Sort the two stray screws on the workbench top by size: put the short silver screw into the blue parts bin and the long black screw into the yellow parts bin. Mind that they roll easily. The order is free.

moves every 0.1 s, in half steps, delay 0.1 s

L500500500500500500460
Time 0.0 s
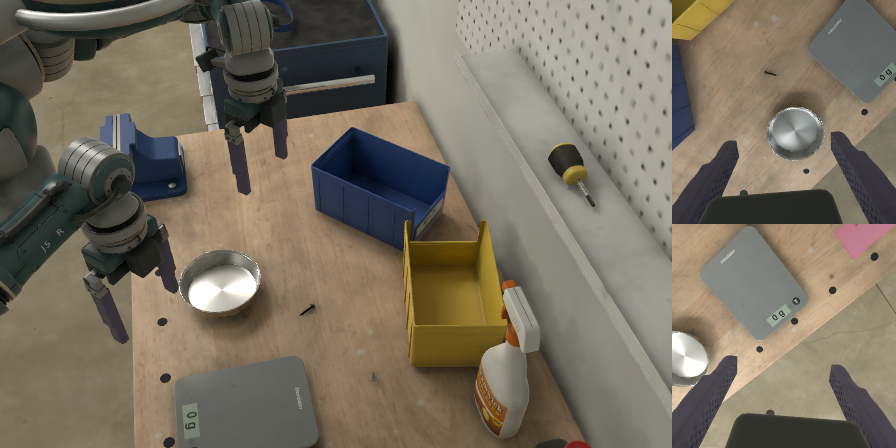C547 R437677379500600500446500416080e401625338 L470672438500600500447500415080e446625487

L504504500500490500460
L509512500500476500460
L512520502500460500500
L519528503500446500500
L522532505500438500500
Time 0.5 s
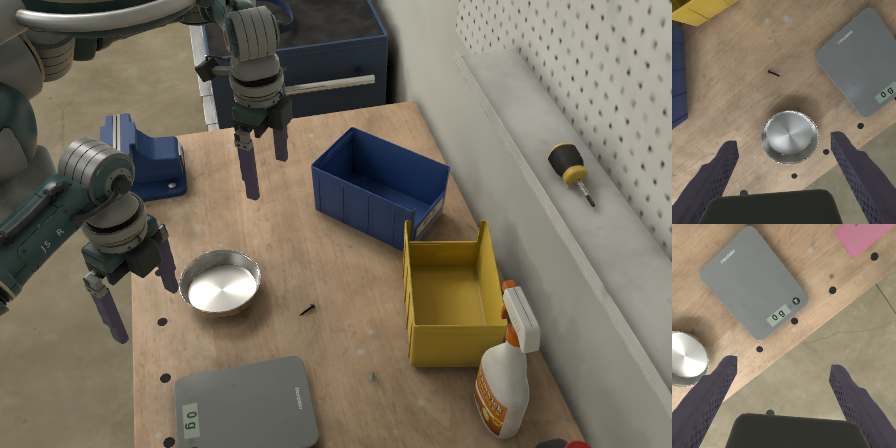C547 R437677379500600500446500416080e401625338 L472674438499600500465500406080e446625486

L522534505500436500460
L523534503500436500461
L522532501500436500500
L521532502501436498500
L521534502501436498500
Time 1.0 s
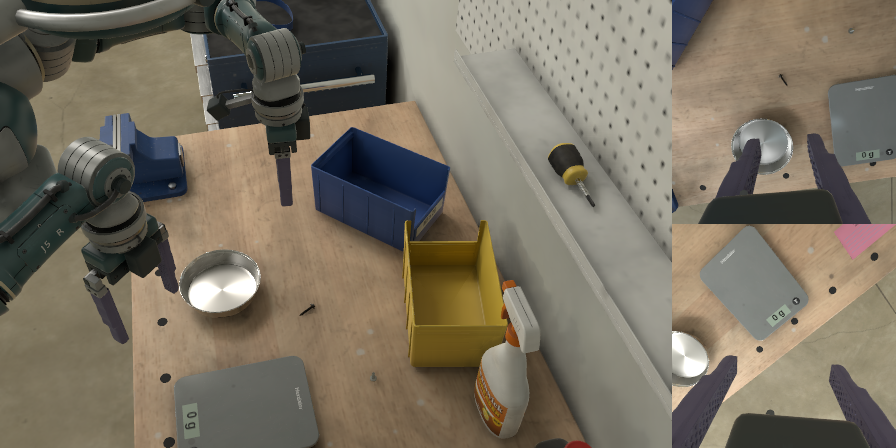C547 R437677379500600500446500416080e401625338 L478683439499600500521500402035e447628485

L519530503501442498500
L517524502498452499500
L511516501498470499500
L504508500500486500500
hold
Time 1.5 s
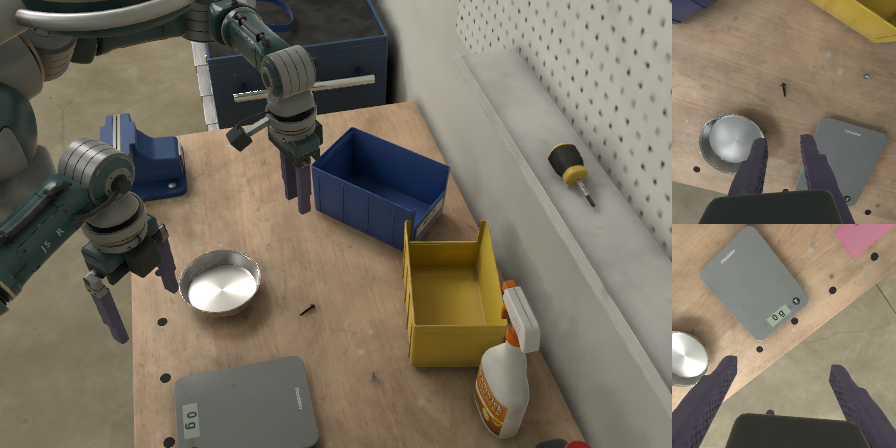C547 R437677379500600500446500416080e401625338 L482689439499600499558500418028e448630484

hold
hold
R500506500 L502504501
R500514500e500514500 L502514501e499510502
R500526500e500526500 L500526500e500524500
R500534500e500536500 L500534500e500534500
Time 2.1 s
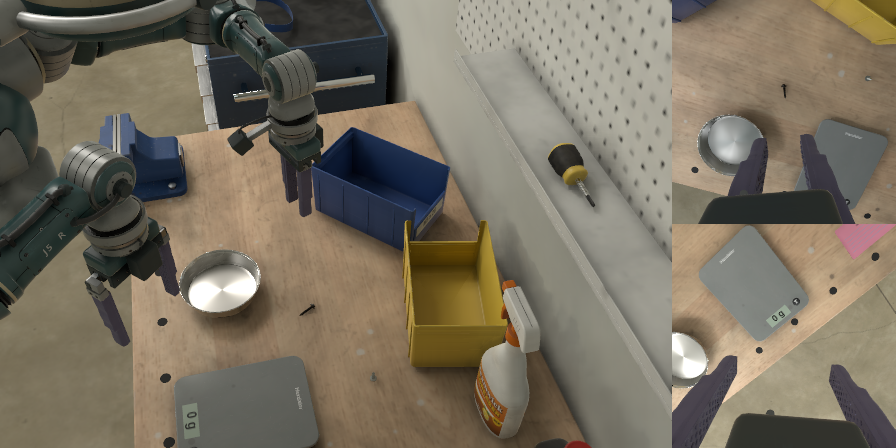C547 R437679379500600500446500416080e400626338 L482691440499600500558500419028e448631483

R500542500e500540500 L500542500e500538500
R500552500e500546500 L500552500e499542502
R500550500e500548500 L500550500e499546502
R500546500e500546500 L500546500e499546502
R500546500e500546500 L500546500e500548500
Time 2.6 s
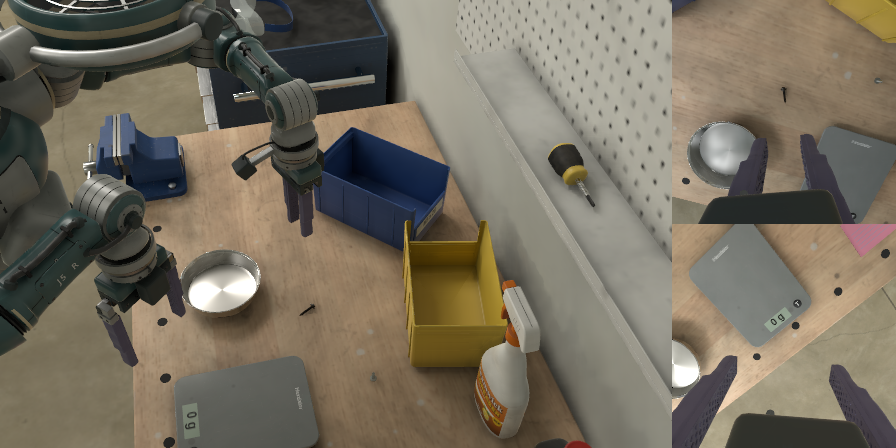C547 R437690379500600500446500416080e400637338 L482703440499600500558500419028e448641483

R499546502e500546500 L500546500e500546500
R500546500e500548500 L500546500e500546500
R500544500e500546500 L500544500e499546502
R500546500e500546500 L500546500e500548500
R500548500e500548500 L500548500e500548500
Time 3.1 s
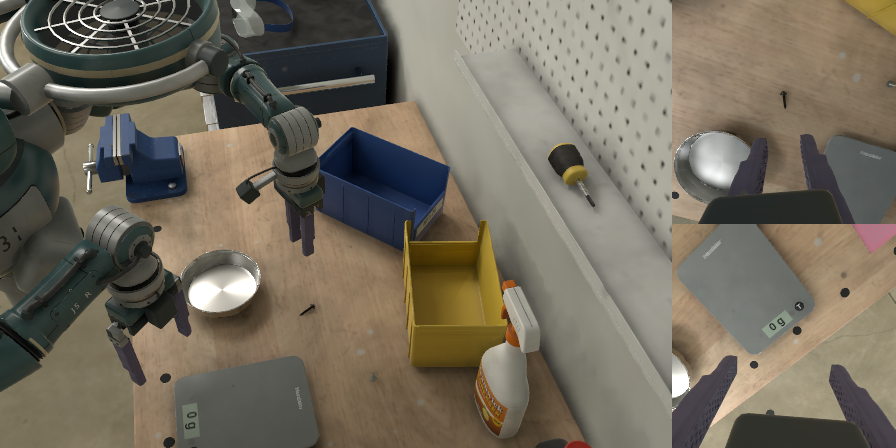C547 R437702379500600500446500416080e400649338 L482715440499600500558500419028e448653483

R500548500e500546500 L501548498e500546500
R500544500e500546500 L501544498e500546500
R500544500e500546500 L500544500e499546502
R500548500e500548500 L500548500e499548502
R500550500e500548500 L500550500e499548502
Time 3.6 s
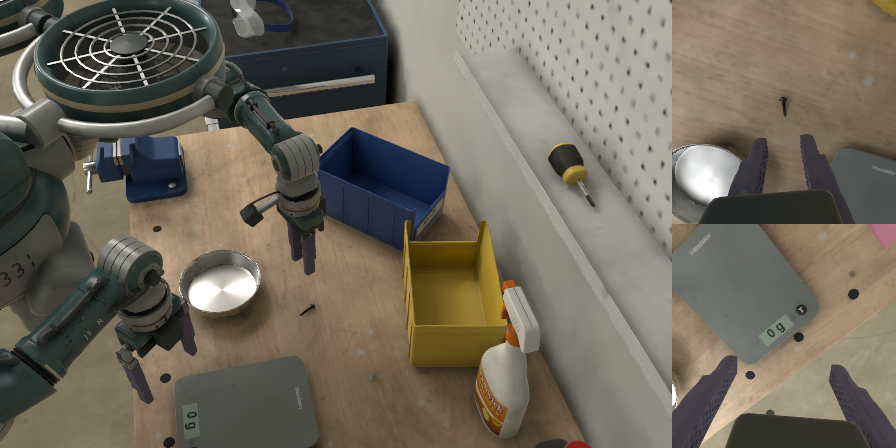C547 R437714379500600500446500416080e400661338 L482727440499600500558500419028e448665483

R500550500e500550500 L500550500e499550502
R500546500e500546500 L500544500e499548502
R500548500e500548500 L500548500e499548502
R500548500e500548500 L500550500e499548502
R500548500e500550500 L500548500e499548502
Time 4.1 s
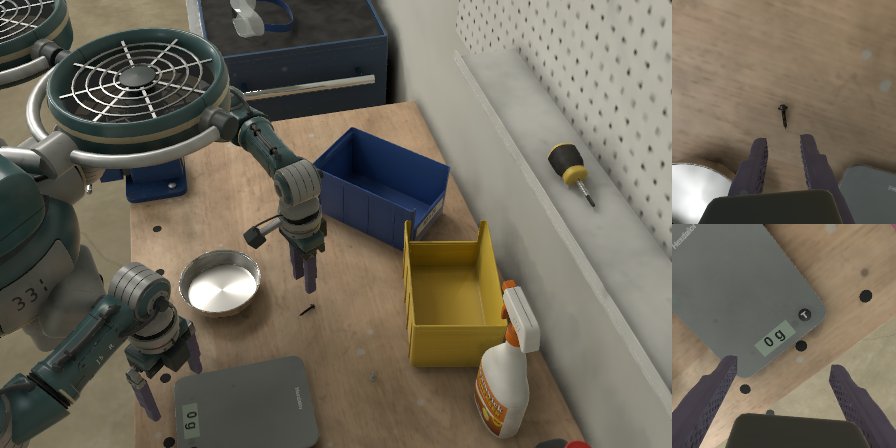C547 R437727379500600500446500416080e400673338 L482739439499600500558500419028e448678483

R500548500e500548500 L500546500e499548502
R500544500e500546500 L500542500e499548502
R500538500e500542500 L500538500e499546502
R500526500e500532500 L500528500e499536502
R500516500 L500518500e499520502
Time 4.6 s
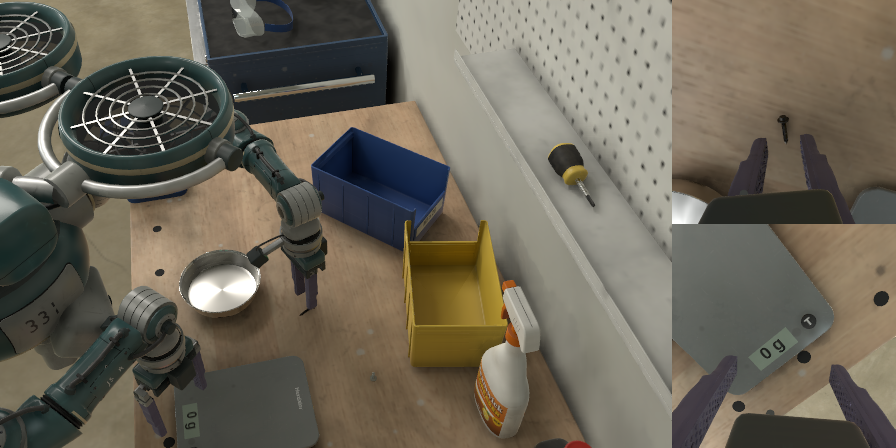C547 R437738379500600500446500416080e400685338 L482750439499600500558500419028e448690483

L500508500
hold
hold
hold
R500502500 L502518501
L504532502500498500500
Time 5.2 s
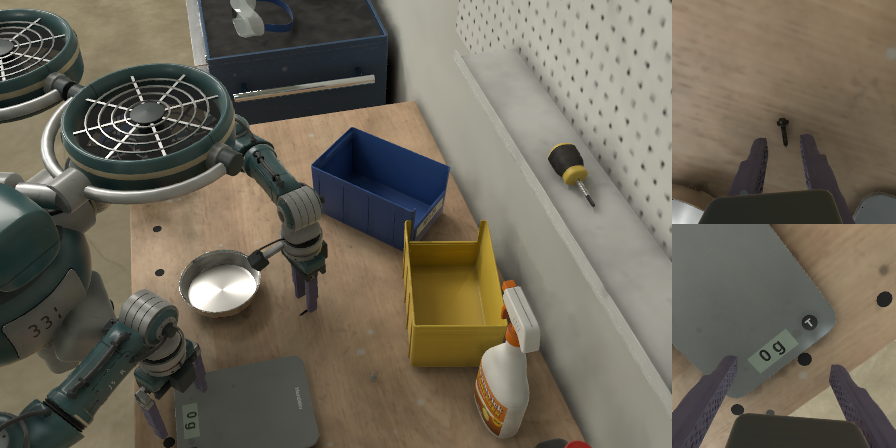C547 R437739379500600500446500416080e401688338 L482752439499600500558500419028e448692483

L504534502
L501524503
L500514500
hold
hold
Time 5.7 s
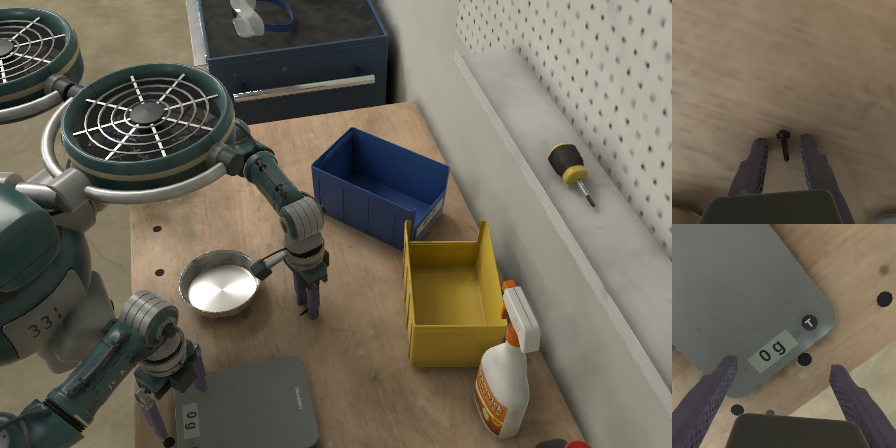C547 R437739379500600500446500416080e401688338 L482758440499600500559500419028e448694483

L500500500500500500472
hold
hold
hold
hold
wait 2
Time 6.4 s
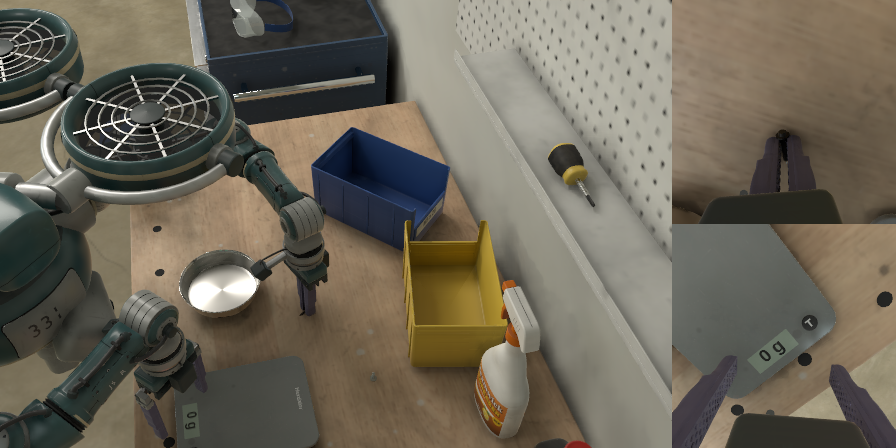C547 R437739379500600500446500416080e401688338 L482758440499600500559500419004e448694483

hold
L500498500
L500486500500502496500
L502470501502506492500
L506450501503510490500
L513436500504512488500
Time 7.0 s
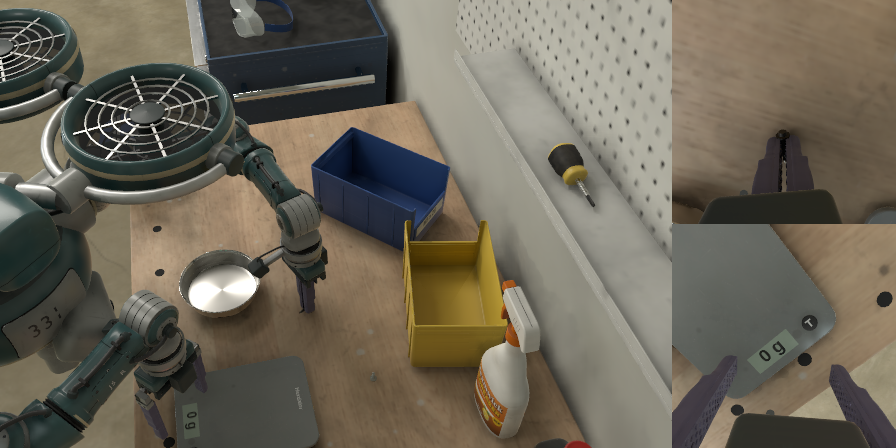C547 R437739379500600500446500416080e401688338 L482755440502600500557499418003e447693484

L520438501505510487500
L524450502504508488500
L517472502503506495500
hold
hold
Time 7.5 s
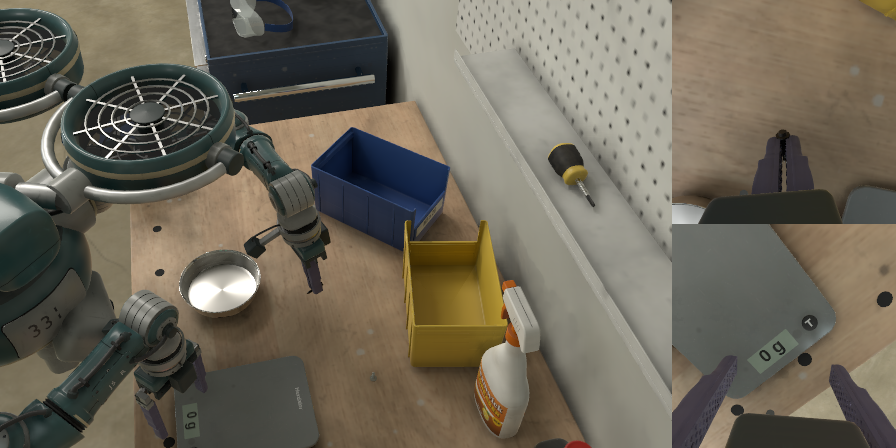C547 R437739379500600500446500416080e401688338 L487742440511599502550496414003e448690484

hold
L523486499501504494500
L547472500503510490500
L572454502506514485500
L587442503506518480500
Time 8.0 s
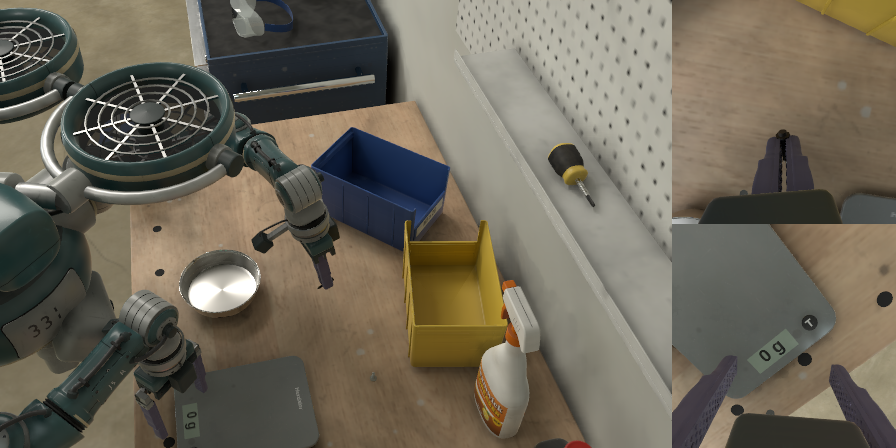C547 R437739379500600500446500416080e401688338 L493738440516599503546496411003e449690482

L593434504507520479500
L597432504508520477500
L603434503508520477500
L607442503508520477500
L614462504508520477500
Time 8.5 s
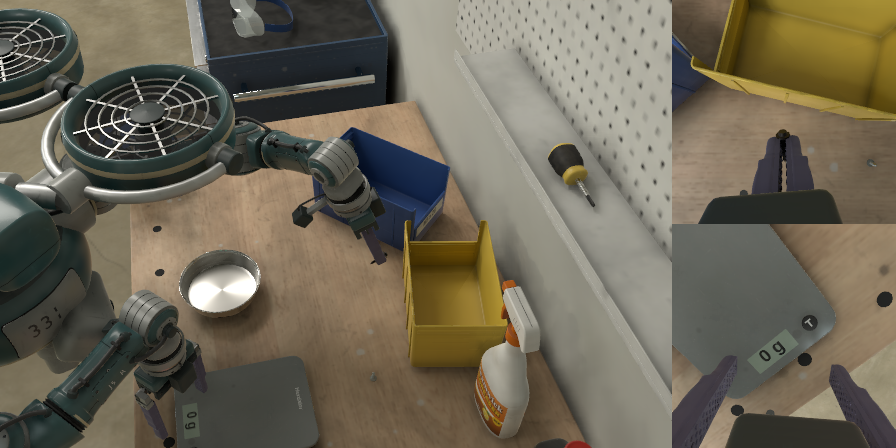C547 R437739379500600500446500416080e401688338 L518722441533594504529494405003e456687471

L614490504507520474500
L603532503507520474500
L589566500509520475500
L571590499508520477500
L556594501507518479500
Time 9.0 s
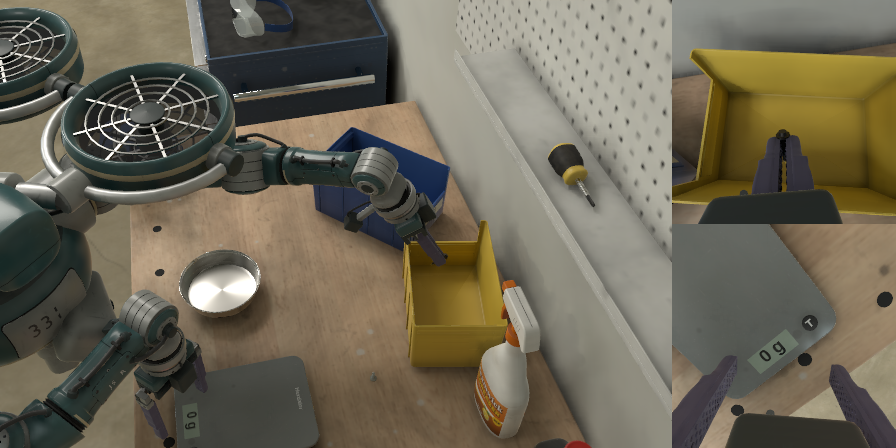C547 R437739379500600500446500416080e401688338 L542727441550586503511496401003e460685457

L540578501505514482500
L528556499503512486500
L519540499503508490500
L512528499501506494525
L507514499
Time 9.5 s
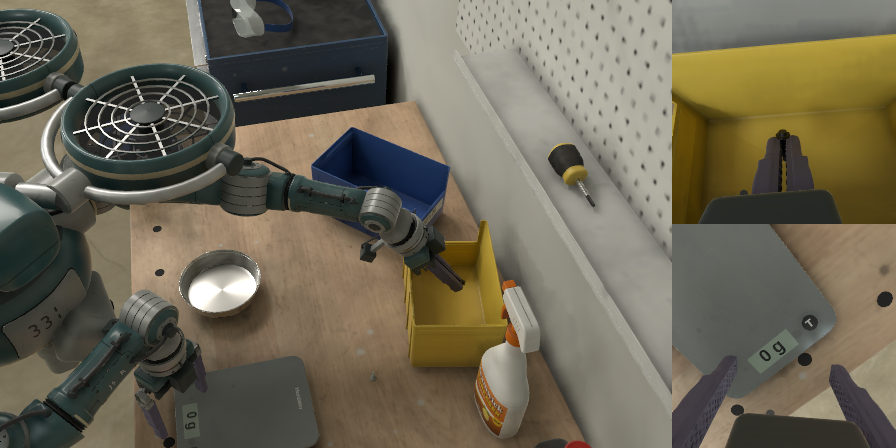C547 R437739379500600500446500416080e401688338 L550743441560580500500499400003e459693453

hold
hold
hold
L499500502
hold
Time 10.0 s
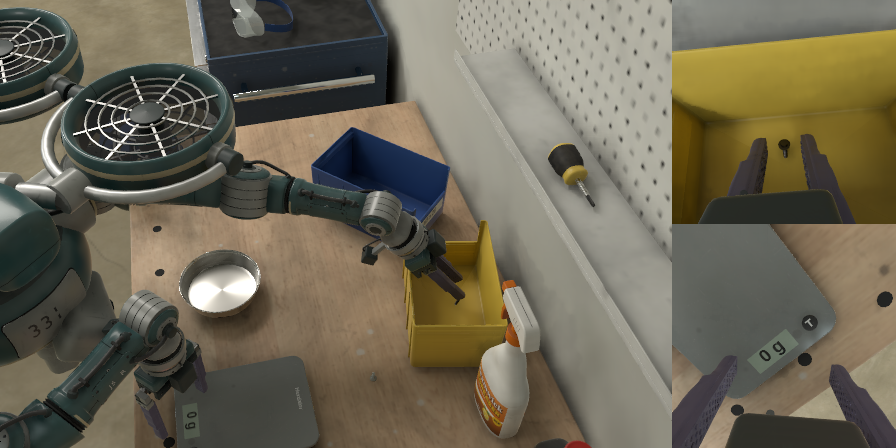C547 R437739379500600500446500416080e401688338 L551744441561579499499499400028e459694452

hold
hold
hold
hold
L488476498500498504500
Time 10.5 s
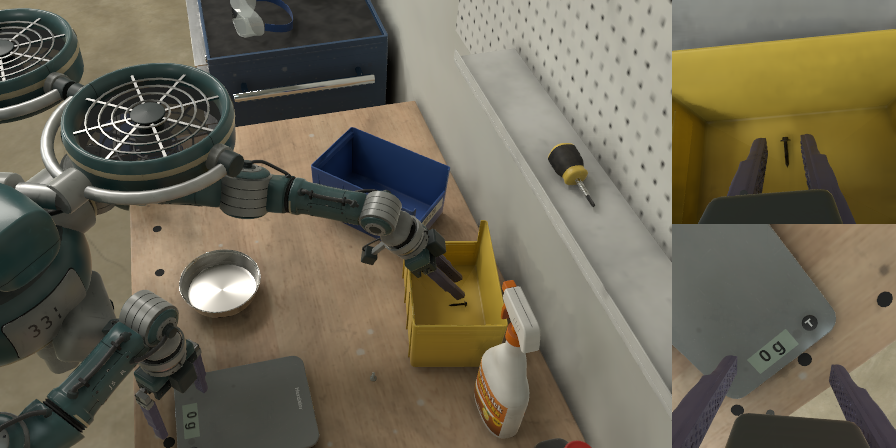C547 R437739379500600500446500416080e401688338 L551744441561579499499499400028e459694453

L475450496498494508500
L463426496498492512500
L453416491499490515500e500462525
L442414478498488517500e503456515
L431424463497488519500
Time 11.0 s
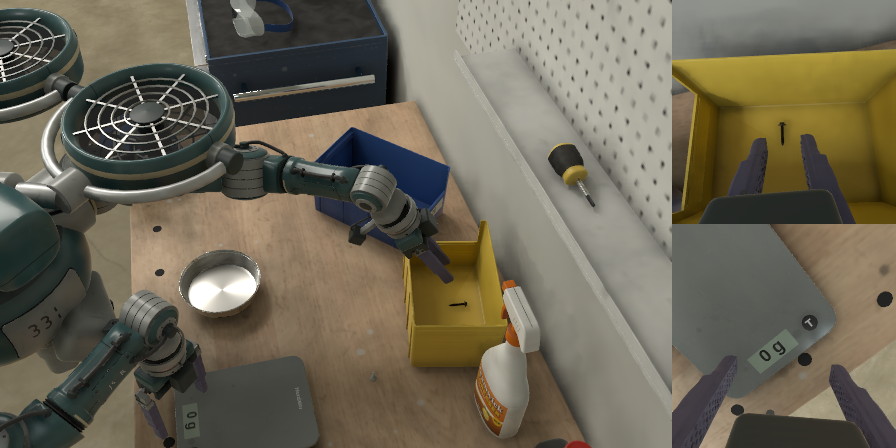C547 R437739379500600500446500416080e400688338 L543729439554584502505498400028e459689459

L425442444497490519500
L426462431497490519500
L430486419497488519500
L435506413497488519500
L442526413497488519500
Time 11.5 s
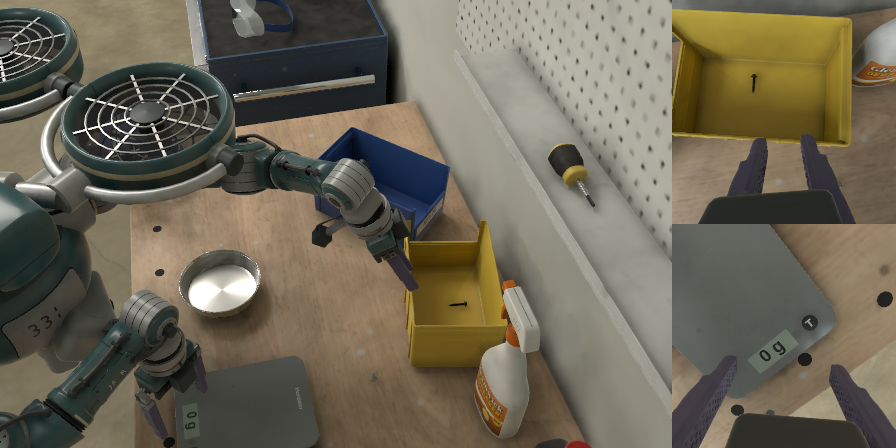C547 R437739379500600500446500416080e401688338 L525719424540591504516497401028e460684456

L446542414497490519500
L455562426498490517500
L465578438498490517500
L472594458498488517500
L479600475496490516500
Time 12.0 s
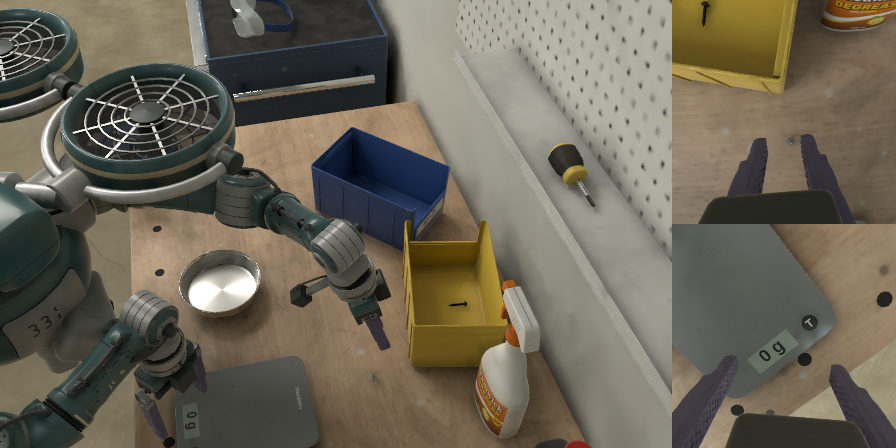C547 R437739379500600500446500416080e401688338 L513733405526596505525499403028e460688441

L489588492497492514500
L495566497497494510500
L499536497
L501512498499500502500
hold
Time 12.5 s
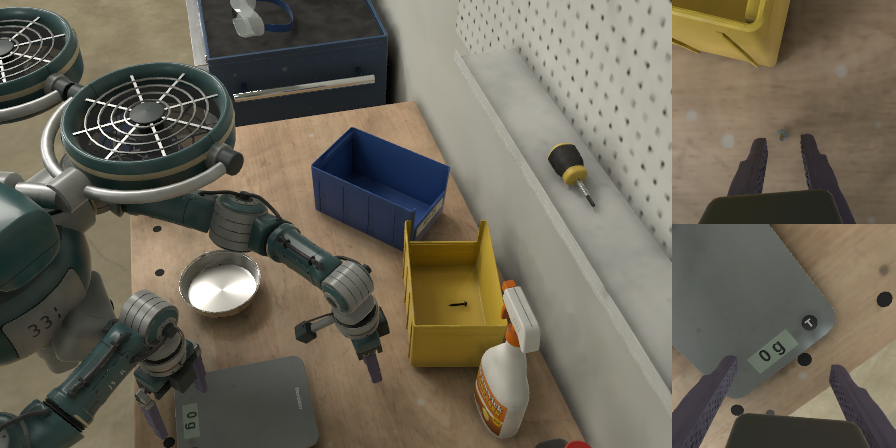C547 R437739379500600500446500416080e401688338 L511750403517598505531500405028e458694436

hold
hold
L503518504
L506534506500498500500
L505536503
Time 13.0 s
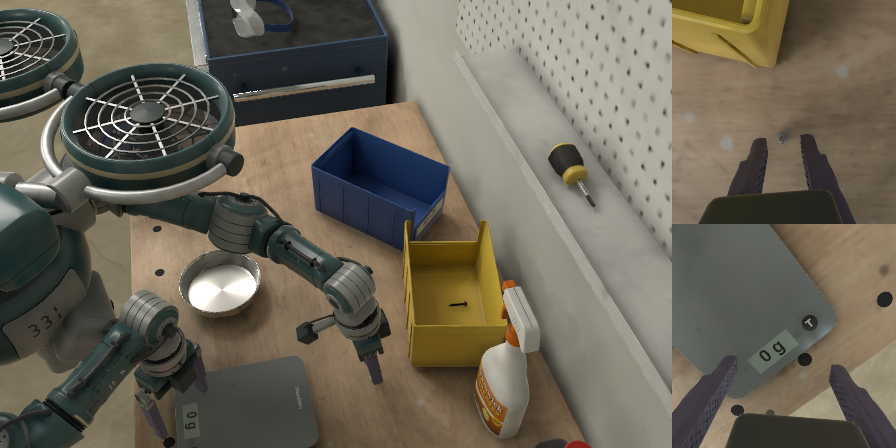C547 R437739379500600500446500416080e400688338 L511751403516599505531500405028e458695435

L503524499
L501512498
hold
hold
L500500500500500500472
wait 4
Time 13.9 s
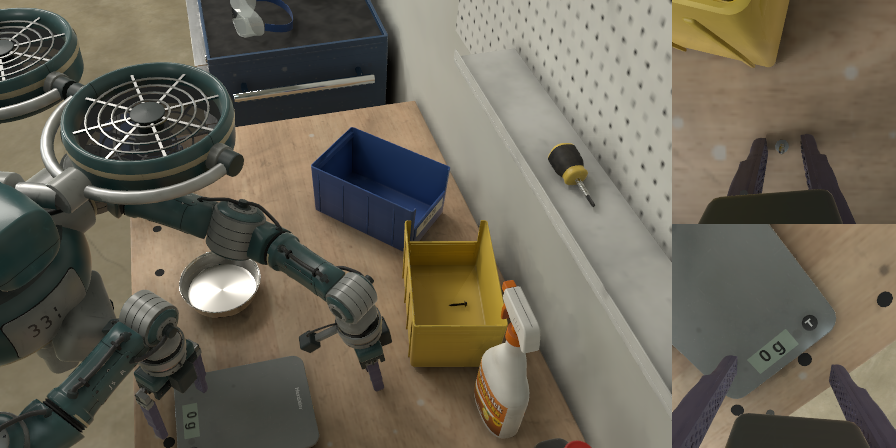C547 R437739379500600500446500416080e400688338 L512757403516599505532500405028e457696433

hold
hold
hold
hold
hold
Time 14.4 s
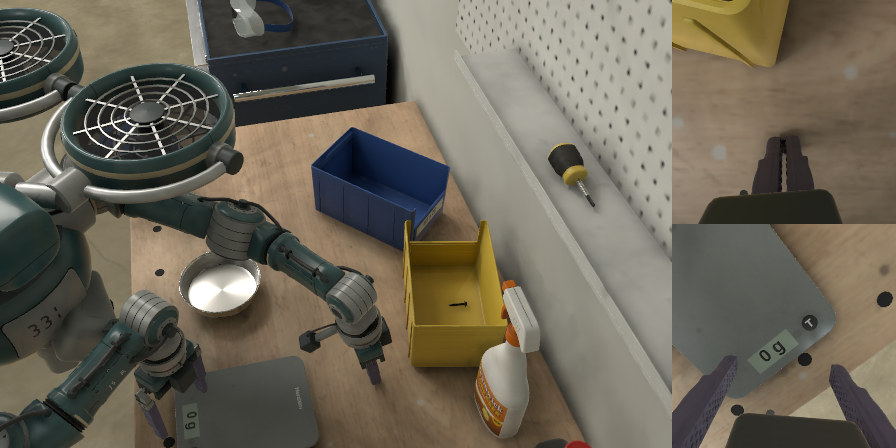C547 R437739379500600500446500416080e400688338 L512757403516599505532500405003e457696433

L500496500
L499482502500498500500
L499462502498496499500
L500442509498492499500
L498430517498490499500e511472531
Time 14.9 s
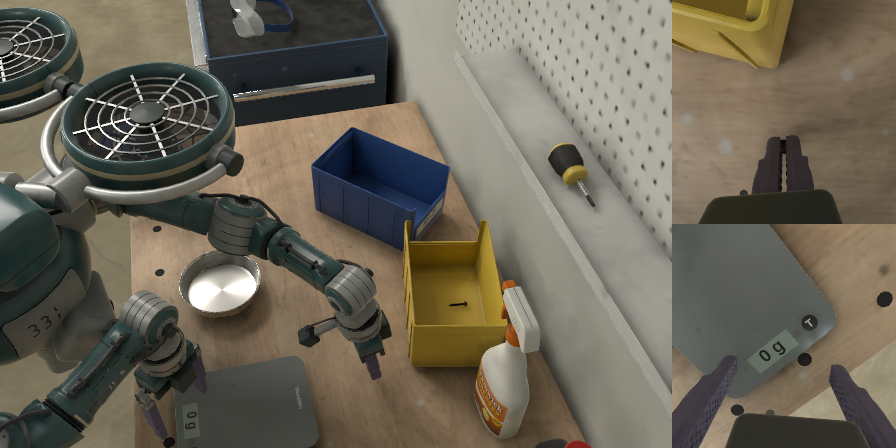C547 R437739379500600500446500416080e400688338 L512752403517599505533499406004e457695435

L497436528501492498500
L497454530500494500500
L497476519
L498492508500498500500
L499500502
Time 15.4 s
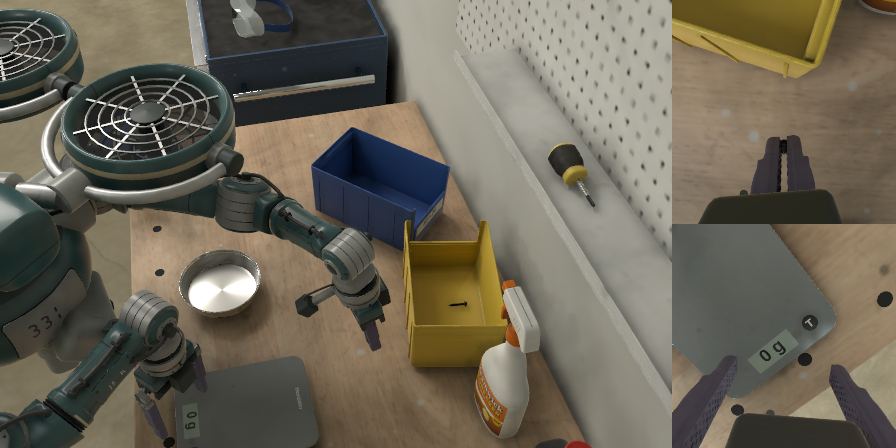C547 R437739379500600500446500416080e400688338 L511739409517598505539498408004e460691442

hold
hold
L500480521500496500500
L500462547498492499500
L501456582498488499500
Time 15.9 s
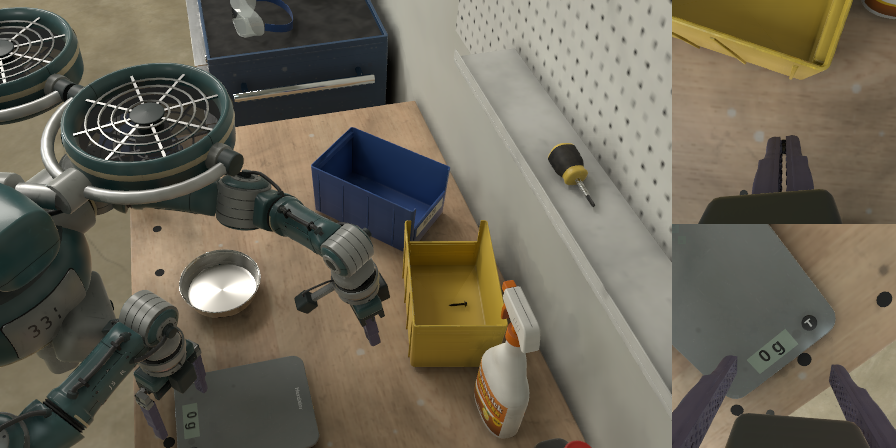C547 R437739379500600500446500416080e401688338 L511737412517598506540498409003e460690443

L499462604498486499500
L496466614498486499500
L494466617499484497500
L493470619501484498500
L492474616501486498500
